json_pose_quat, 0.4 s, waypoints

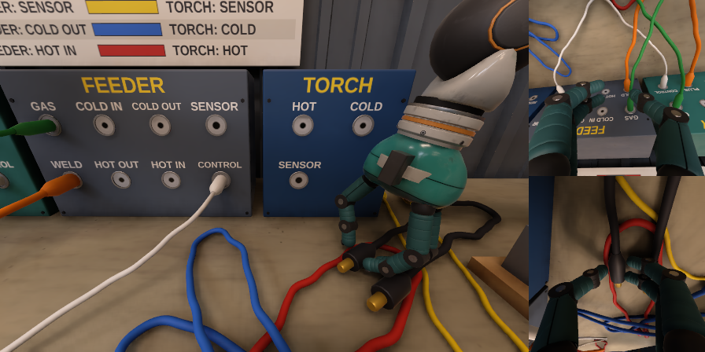R 401 -128 24, 3 23 -97, -84 -52 -14, 24, tips 0 -21 145, 12 22 146, -12 18 144. L 378 301 240, 21 -4 -98, 17 98 0, 34, tips 0 26 145, 12 -25 146, -12 -25 147. Base. Head 0 23. Camera 200 0 210, 92 0 -39, 0 -100 0
{"right": {"position": [0.401, -0.128, 0.024], "rotation": [0.107, -0.870, 0.480, 0.043], "gripper": 0.024, "thumb": [0.000, -0.021, 0.145], "index": [0.012, 0.022, 0.146], "middle": [-0.012, 0.018, 0.144]}, "left": {"position": [0.378, 0.301, 0.240], "rotation": [0.107, 0.087, 0.990, -0.009], "gripper": 0.034, "thumb": [0.000, 0.026, 0.145], "index": [0.012, -0.025, 0.146], "middle": [-0.012, -0.025, 0.147]}, "base": [0.000, 0.000, 0.000], "head": [0.001, 0.398]}

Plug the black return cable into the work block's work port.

{"right": {"position": [0.400, -0.130, 0.017], "rotation": [0.084, -0.872, 0.482, 0.020], "gripper": 0.036, "thumb": [0.000, -0.023, 0.145], "index": [0.012, 0.023, 0.147], "middle": [-0.012, 0.029, 0.147]}, "left": {"position": [0.378, 0.301, 0.241], "index": [0.012, -0.024, 0.147], "middle": [-0.012, -0.024, 0.147]}}
